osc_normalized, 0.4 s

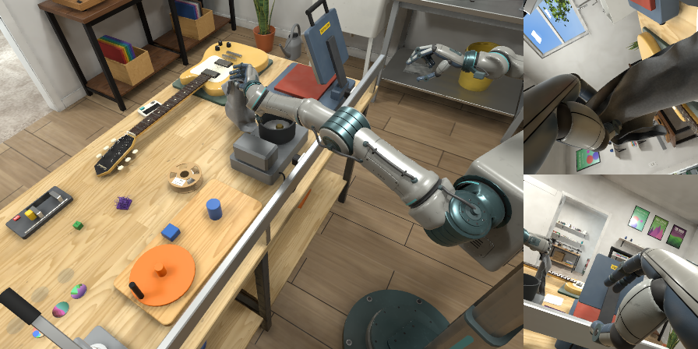R 521 -193 1155, 50 53 -69, 72 19 67, 50, tips 15 15 122, 24 80 123, 7 80 123, -9 31 78, -18 32 70. L 875 292 1108, 88 41 -24, -44 90 -9, 0, tips 19 -50 120, 23 -63 123, 4 -46 123, -13 -50 120, -28 -65 107. Camera -66 728 1782, 58 -32 -75, -53 -85 -4

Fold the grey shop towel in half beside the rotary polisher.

[0.000, 0.000, 0.000, 0.000, 0.000, 0.000, -0.07, 0.000, 0.000, 0.000, 0.000, 0.000, 0.000, 0.000, 0.000, 0.000, 0.000, 0.000, 0.000, 0.000, 0.000, 0.000, -0.197, 0.403, -0.354, 0.077, 0.132, -0.038, 1.00, 0.000, 0.000, 0.000, 0.000, 0.000, 0.000, 0.000, 0.000, 0.000, 0.000, 0.000, 0.000, 0.000, 0.000, 0.000]
